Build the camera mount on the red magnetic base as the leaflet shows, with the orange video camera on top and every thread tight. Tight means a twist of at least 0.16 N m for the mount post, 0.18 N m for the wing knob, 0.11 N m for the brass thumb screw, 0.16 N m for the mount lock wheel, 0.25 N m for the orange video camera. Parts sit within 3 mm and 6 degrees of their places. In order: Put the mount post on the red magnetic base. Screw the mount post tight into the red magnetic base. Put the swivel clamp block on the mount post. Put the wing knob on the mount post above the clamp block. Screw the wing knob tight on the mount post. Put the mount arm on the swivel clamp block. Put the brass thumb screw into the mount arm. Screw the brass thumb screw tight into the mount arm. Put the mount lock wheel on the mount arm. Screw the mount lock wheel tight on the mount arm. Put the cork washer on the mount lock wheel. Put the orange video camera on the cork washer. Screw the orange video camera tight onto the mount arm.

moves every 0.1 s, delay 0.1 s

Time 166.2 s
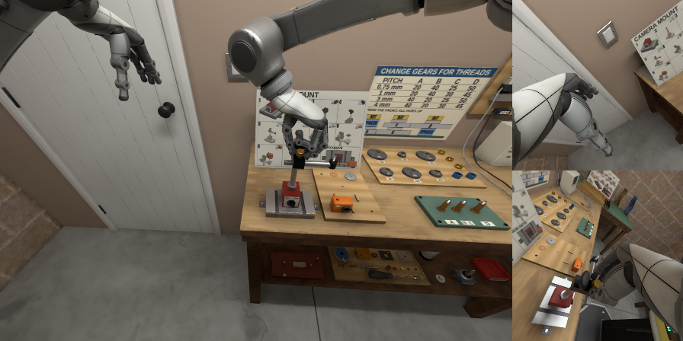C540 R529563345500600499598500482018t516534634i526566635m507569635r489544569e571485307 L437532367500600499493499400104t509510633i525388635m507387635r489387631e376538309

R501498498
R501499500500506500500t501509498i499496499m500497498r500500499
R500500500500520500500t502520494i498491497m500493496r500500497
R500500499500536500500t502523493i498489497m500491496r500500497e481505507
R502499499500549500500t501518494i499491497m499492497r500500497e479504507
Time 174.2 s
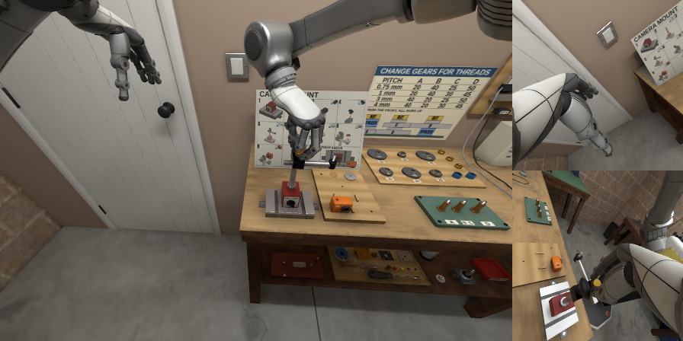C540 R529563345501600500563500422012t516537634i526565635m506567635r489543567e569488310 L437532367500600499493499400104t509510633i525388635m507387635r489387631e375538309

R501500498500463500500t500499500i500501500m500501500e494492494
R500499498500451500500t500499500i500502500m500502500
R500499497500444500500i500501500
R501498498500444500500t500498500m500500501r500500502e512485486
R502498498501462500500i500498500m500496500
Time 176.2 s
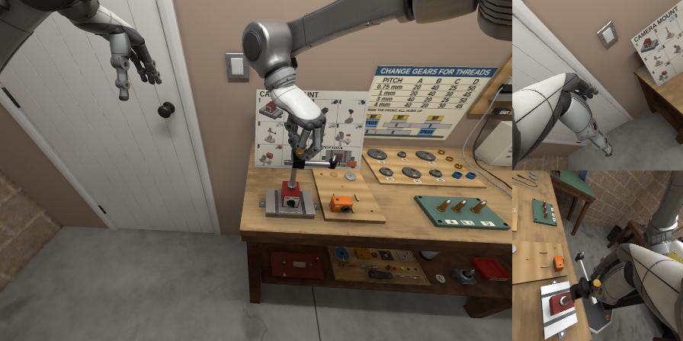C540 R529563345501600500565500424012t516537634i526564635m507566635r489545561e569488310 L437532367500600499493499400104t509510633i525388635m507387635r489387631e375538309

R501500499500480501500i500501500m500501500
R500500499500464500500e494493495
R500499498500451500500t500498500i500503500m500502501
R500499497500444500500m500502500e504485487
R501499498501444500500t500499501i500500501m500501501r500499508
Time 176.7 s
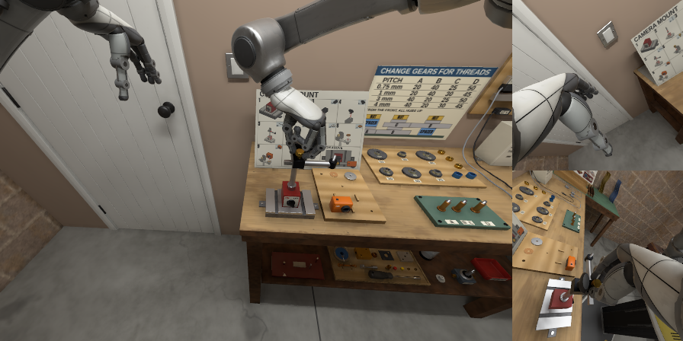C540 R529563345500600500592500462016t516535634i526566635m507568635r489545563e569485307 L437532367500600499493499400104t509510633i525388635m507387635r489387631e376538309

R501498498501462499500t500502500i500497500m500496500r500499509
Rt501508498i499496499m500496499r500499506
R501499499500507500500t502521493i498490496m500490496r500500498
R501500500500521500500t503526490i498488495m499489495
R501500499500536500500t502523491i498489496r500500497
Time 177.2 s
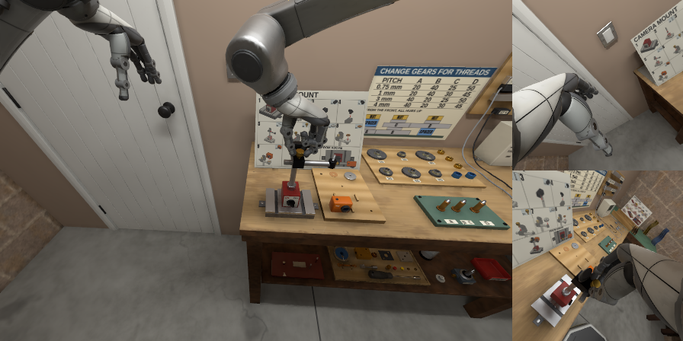C540 R529563346500600500599500511013t516536633i525564635m507566634r489543570e572481304 L437532367500600499493499400104t509510633i525388635m507387635r489387631e375538309

R502499499500549500500t502521492i498490497r500500497e488514514
R502499499500556500500t501519493i498491497m500491496r500500497
R502500499500556500500t501516494i498492497m500493497
R502499499500538501500t500507498i499497499m500497499r500500501e503512508
Rt500499500i500500499m499500500r500500502
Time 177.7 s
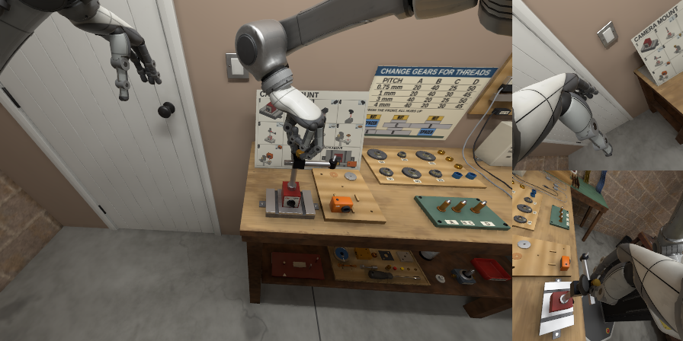C540 R529563345501600500573499432011t517538633i526564635m506566634r489544565e569488310 L437532367500600499493499400104t509510633i525388635m507387635r489387631e376538309

R501499498500494500500i500501500m500501500
R501499499500479500500
R500500498500464500500t500500499i500501500m500501500
R500500498500451501500t500499500i500502500m500502500e499487491
R501499498500444500500
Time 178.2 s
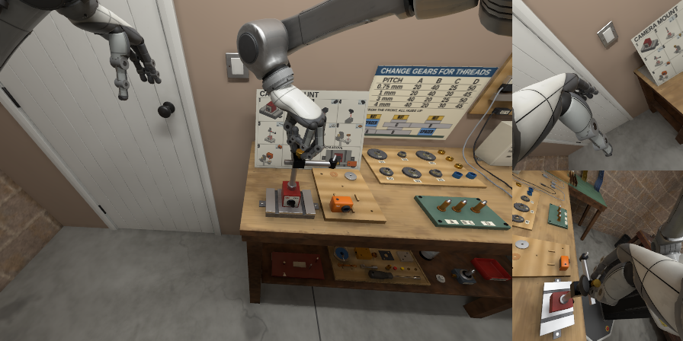C540 R529563345500600500583500445015t516536633i526566635m506567635r489544567e568487309 L437532367500600499493499400104t509510633i525388635m507387635r489387631e376538309

R501498497501444500500t499497501i500501501m501501501r500500505
R501498498501462500500t500501501i500497501m501497501
Rm501496500
R501499499500506500500t501510498i499495498m500496498r500500499
R500500499500521500500t502521493i498491496m500492496r500500497e488505506
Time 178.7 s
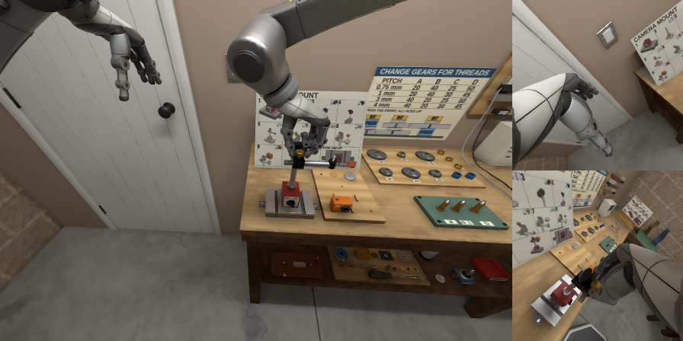C540 R529563346500600500599500516016t516534634i526566636m507566635r489544571e573481304 L437532367500600499493499400104t509510633i525388635m507387635r489387631e375538309

R501500499500536500500t502521493i498491497m500491496r500500497
R502499500500549500500t501517494i499492498m500492497r500500497
R502499500500556500500t501515495r500500497e493518515
R502500499500556500500t501511497i499494498m499494498
R502500499500538500500t500505499i499498499m500497499r500500501
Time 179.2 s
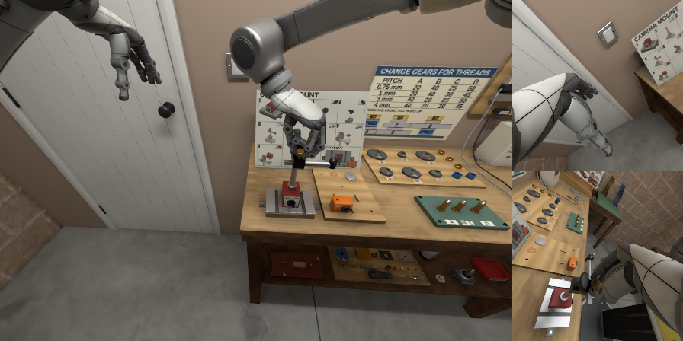C540 R529563345500600500586500448011t516538634i526564635m507566635r489544567e568486309 L437532367500600499493499400104t509510633i525388635m507387635r489387631e376538309

Rt500499500i499500500m501500500
R501499499500494501500i500501500m500501500
R501499499500479501500i500501500m500501500e494496498
R500500499500464500500t500499500i500501500m500501500
R500499498500451500500t500498500i500503500m500502500
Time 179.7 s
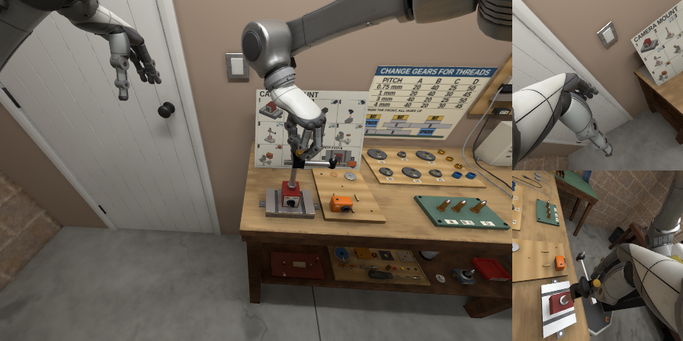C540 R529563345500600500574500433015t516536634i525566635m507568635r489544568e569488310 L437532367500600499493499400104t509510633i525388635m507387635r489387631e375538309

R501499498500444500500t500497500m500503500e505486488
R501498498501444500500t500501500i500499500m500499500r500500504
R501498498501462500500t500501500i500499500m500499500
Rt501510498i500495499m500495499r500500501
R501500499500507500500t500499500i500498500m500498500r500500501
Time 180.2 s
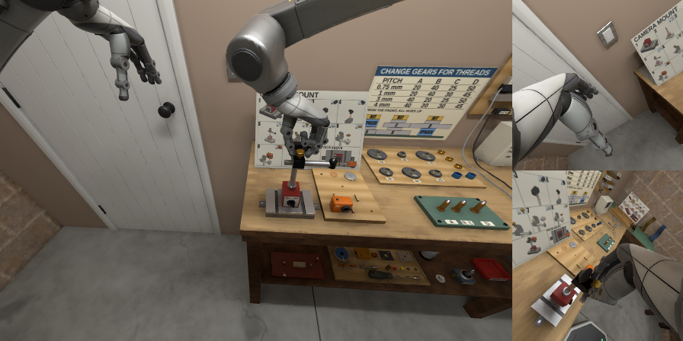C540 R529563346500600500599500514017t516535634i525567635m507569635r489544571e573481304 L437532367500600499493499400104t509510633i525388635m507387635r489387631e376538309

R501500499500521500500t500503499m500499499r500499500
R501500499500536500500t501511497i499496499m499495498r500500498e486510511
R502500499500549500500t502519494i499492497m499492497r500500497
R502500499500556500500t502519494i499491497m499491497r500500497
R502500499500556500500t501515495i499492497m500492497r500500498e500517513
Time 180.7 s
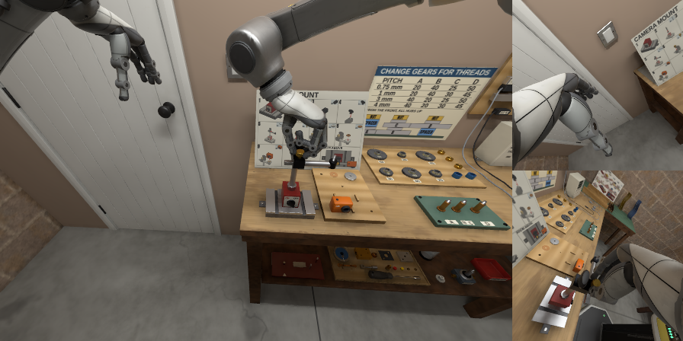C540 R529563345500600500594500467012t516538634i525565635m506567635r489543569e569485307 L437532367500600499493499400104t509510633i525388635m507387635r489387631e376538309

R502499499500538500500t500506498i499497499m500497499r500501500
Rt500499500i499501500m500501500r500500502
R501499498500493501500t500499500r500500502
R501499499500479501500t500499500i500501500m500501500
R501499499500464500500t500499500i500501500m500502500
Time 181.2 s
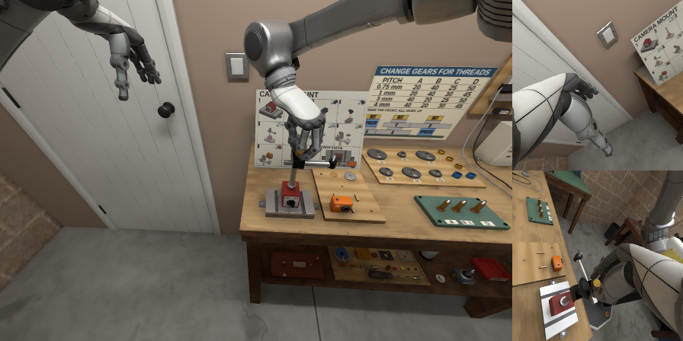C540 R529563345500600500567500426014t516536634i525566635m506568635r489543569e569488310 L437532367500600499493499400104t509510633i525388635m507387635r489387631e375538309

R501499498500451500500t500498500i500502500m500503500e497488491
R500499497500444500500
R500499497501444500500i500500501m501500500r500500502
R501499498501462500500t500502500i500497500m500496500e510491490
R502498499500485499500
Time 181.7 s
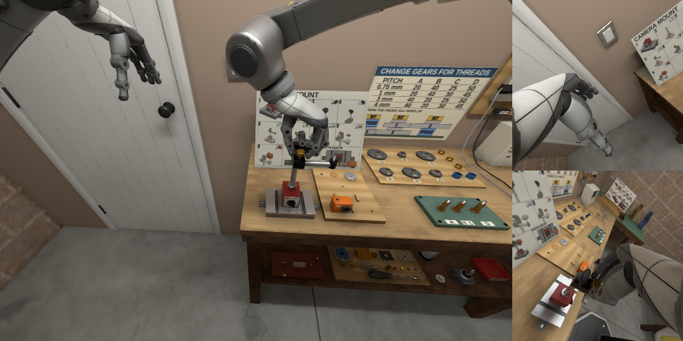C540 R529563345500600500600500503019t516534634i525568636m507570635r489543570e572482305 L437532367500600499493499400104t509510633i525388635m507387635r489387631e376538309

Rm500496500
Rt500507498i500496499m500499499r500500499
R501500499t501516495i499492497m500495497r500500497
R501500499501500501500t502521493i498490497m500492496
Rt501514496i499493498m500494498r500500497
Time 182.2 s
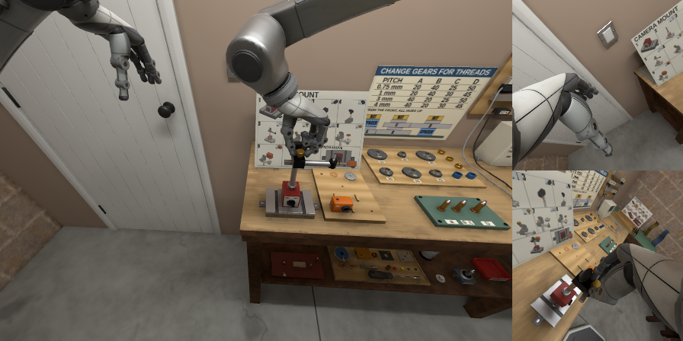C540 R529563346501600500599499516013t516536634i526564635m507567634r489544570e572481303 L437532367500600499493499400104t509510633i525388635m507387635r489387631e376538309

R502499499t501512496r500500497
R502499499500501500500t500510497i499495499m500495499r500500497
R501499499500509500500t500509497m500496498r500500497
R501500499500520500500t500509498i499496499m500497499r500501497
R501500499500536500500t500507498i499497499r500501497
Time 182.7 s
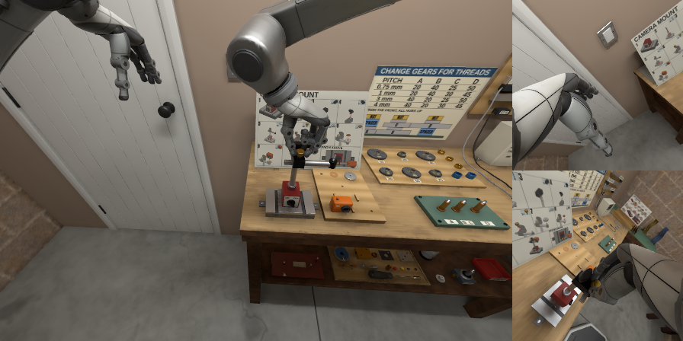C540 R529563346500600500599500511012t516536634i525563635m507566635r489544565e572481304 L437532367500600499493499400104t509510633i525388635m507387635r489387631e376538309

R501500499500549500500t500508498r500501497e488515515
R502500499500555500500t500508498
R502500499500555501500t500507498m500497499r500501499e501517513
R501500499499538501500t500503499i500498499m500499499
Rt500499500i501500500m500500499r500500501
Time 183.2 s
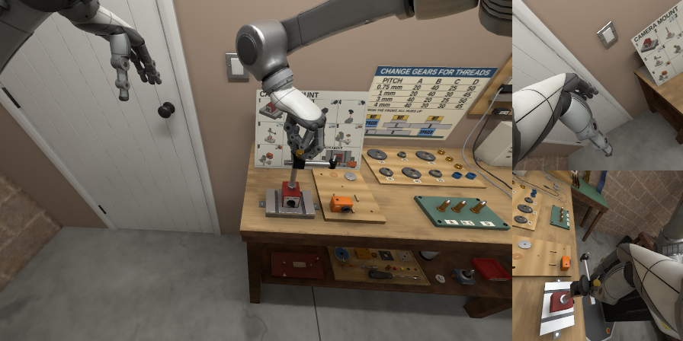C540 R529563345501600501573500432013t516537634i525564635m507567635r489545561e569488310 L437532367500600499493499400104t509510633i525388635m507387635r489387631e376538309

R501500499500494500500i500501500m500501500r500499501
R501500499500480500500t500499500
R500499499500477500500t500498500i499501500m500501500
R500499499500479500500t500497500i500502500m500502500
R501499498500480500500i500503500m500503500
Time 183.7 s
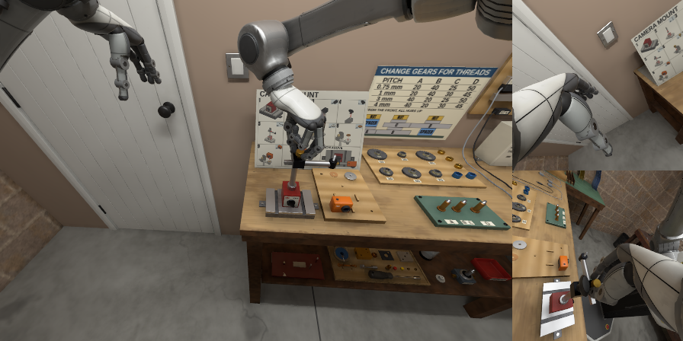C540 R529563346500600500579499439016t516535634i526566636m507568635r489545562e569488310 L437532367500600499493499400104t509510633i525388635m507387635r489387631e376538309

R501499498501481500500e498494496
R501499498501481500500t500499500i500503500m500501500r500499503
R501499498500481500500t500499500m500499500r500499506
R501499499500481500500r500499506
R501499499500481500500r500500505
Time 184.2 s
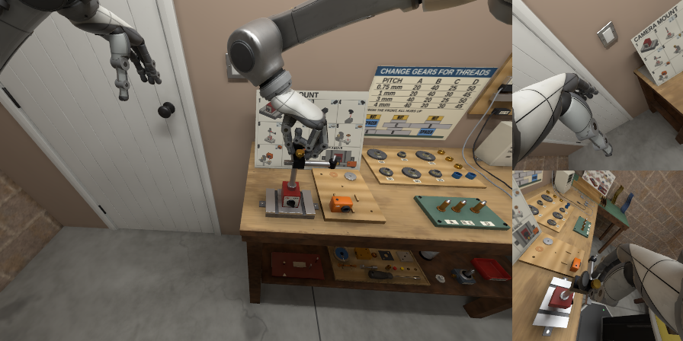C540 R529563346500600500596500471022t516532634i526570636m507571635r489544565e569485307 L437532367500600499493499400104t509510633i525388635m507387635r489387631e376538309

R501499498500481500500r500500503
R501499498500482500500r500500502e503495495
R501499498500482500500
R501499498500482500500i500498500r500500501
R501499498501488501500t500503501i500495500m500496501
